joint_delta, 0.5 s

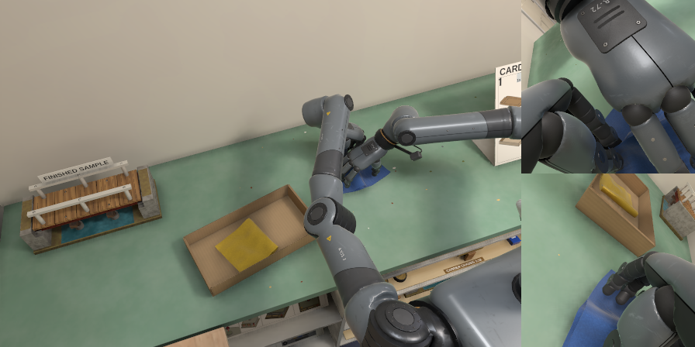R joints 80 58 -83 101 110 -42 -39, 583 -47 35, 11 1 -99, 7 100 1, 79, tips 17 -4 124, 28 91 125, 6 91 124, -17 94 121. L joints 74 10 -38 42 85 -82 -60, 659 -58 51, -4 0 -100, 11 99 0, 0, tips 16 -35 125, 24 -50 125, 6 -52 126, -13 -48 121. Torso joints 610. Camera -50 464 1027, 60 -19 -77, -38 -92 -7

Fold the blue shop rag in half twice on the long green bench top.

R501499500500500500501468t499519500i499484500m500485500r501484500 Lt503479493i499511496m500508496r500500500
